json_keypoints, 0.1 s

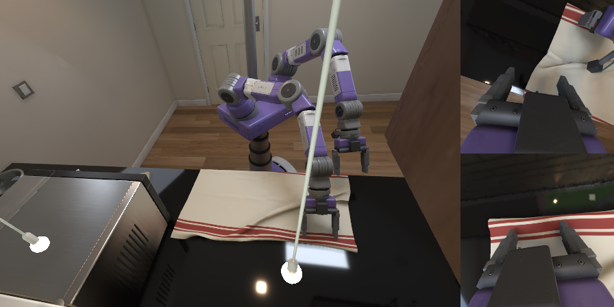R 692 -328 19, 47 -41 -78, -66 -75 0, 88. L 623 -78 88, 47 -33 -82, -57 -82 0, 90. Camera 865 -706 754, -64 35 -68, 58 81 -13
{"right": {"points": [635.4, -278.2, 112.4, 728.0, -287.1, 19.3, 656.7, -368.6, 19.2]}, "left": {"points": [566.2, -38.2, 186.3, 591.5, -122.8, 88.1, 654.4, -32.4, 88.3]}}

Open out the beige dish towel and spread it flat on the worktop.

{"right": {"points": [652.0, -289.3, 110.5, 744.0, -302.5, 17.3, 669.1, -380.7, 17.2]}, "left": {"points": [566.2, -38.1, 186.0, 591.6, -122.6, 87.8, 654.6, -32.3, 88.1]}}
